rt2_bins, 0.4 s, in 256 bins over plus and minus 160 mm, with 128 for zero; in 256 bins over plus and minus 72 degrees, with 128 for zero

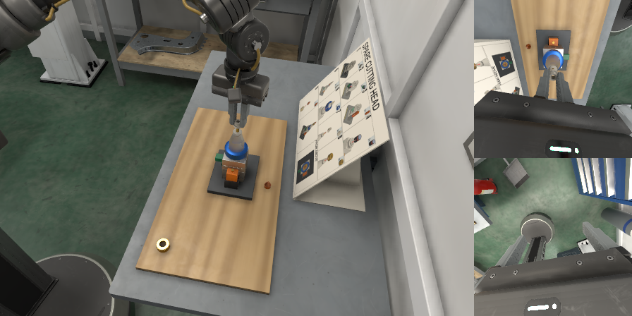R 454 -358 307, 0 0 -100, 0 -100 0, 110. L 569 415 218, 0 0 -100, -100 3 0, 14. Camera 741 -115 719, -20 63 -75, 94 35 5

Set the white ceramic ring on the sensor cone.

0 128 128 128 128 128 128 0 128 127 116 128 128 128 234
